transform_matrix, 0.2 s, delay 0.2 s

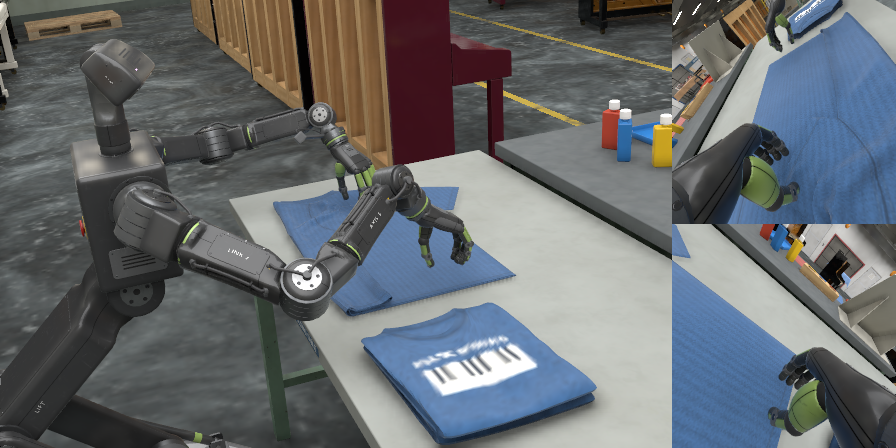R 618 -239 858, 1 1 -100, 100 0 1, 40, tips 15 19 124, 21 74 125, 4 75 125, -12 75 122, -28 77 109. L 587 219 849, -1 0 -100, -44 90 1, 40, tips 15 -20 124, 21 -75 125, 4 -77 125, -12 -75 122, -27 -78 109. Base. Camera -42 -1673 1611, 27 88 -39, 94 -33 -9
right matrix: -0.001 1.000 0.008 0.618 1.000 0.001 0.009 -0.239 0.009 0.008 -1.000 0.858; gripper: 0.040; thumb: 0.015 0.019 0.124; index: 0.021 0.074 0.125; middle: 0.004 0.075 0.125; ring: -0.012 0.075 0.122; little: -0.028 0.077 0.109
left matrix: -0.897 -0.441 -0.010 0.587 -0.441 0.897 0.002 0.219 0.008 0.006 -1.000 0.849; gripper: 0.040; thumb: 0.015 -0.020 0.124; index: 0.021 -0.075 0.125; middle: 0.004 -0.077 0.125; ring: -0.012 -0.075 0.122; little: -0.027 -0.078 0.109
base: 0.000 0.000 0.000

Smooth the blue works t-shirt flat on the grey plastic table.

right matrix: -0.001 1.000 0.007 0.618 1.000 0.001 0.009 -0.239 0.009 0.007 -1.000 0.858; thumb: 0.016 0.018 0.124; ring: -0.013 0.076 0.123
left matrix: -0.808 -0.589 -0.007 0.571 -0.589 0.808 -0.003 0.241 0.008 0.002 -1.000 0.853; gripper: 0.031; thumb: 0.015 -0.022 0.124; index: 0.021 -0.073 0.125; middle: 0.004 -0.072 0.125; ring: -0.012 -0.073 0.122; little: -0.027 -0.075 0.109
